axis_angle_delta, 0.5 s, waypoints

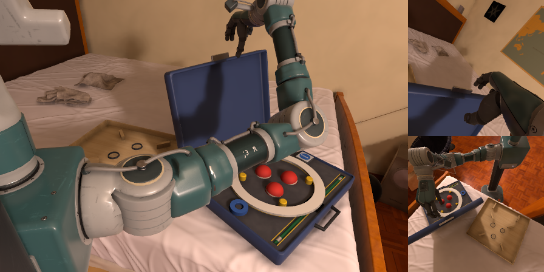R 578 -464 448, 35 7 -93, 93 7 36, 70, tips 15 5 125, 24 89 125, 6 89 125, -10 40 66, -21 39 60. Base. Camera -252 -187 648, 83 -19 -53, -20 -98 4

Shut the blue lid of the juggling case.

position: 3.5 3.2 -2.4; rotation: -0.19 -0.60 0.78 7.0; gripper: 6.9; thumb: 0.0 0.0 0.0; index: 0.0 0.0 0.0; middle: 0.0 0.0 0.0; ring: 0.0 0.0 0.0; little: 0.0 0.0 0.0
base: 0.0 -0.1 0.0
